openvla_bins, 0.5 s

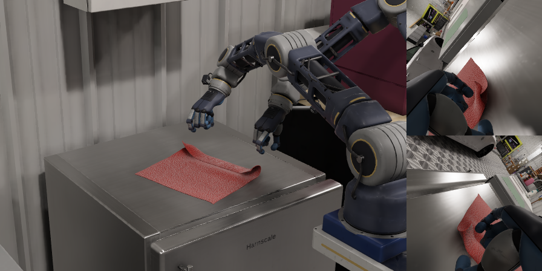R 164 44 1738, -10 96 27, -62 16 -77, 25, tips 13 13 90, 13 66 91, 5 36 63, -8 34 55. L -10 -12 1867, -10 96 27, 63 -15 76, 26, tips 13 -13 91, 13 -66 91, 5 -37 62, -9 -33 56. Camera 745, 1 -93 -38

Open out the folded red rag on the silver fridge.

117 128 119 152 136 109 80 128 128 128 128 128 128 128 128 128 128 128 128 120 130 116 153 134 109 82 128 128 128 128 128 128 128 128 128 128 128 128
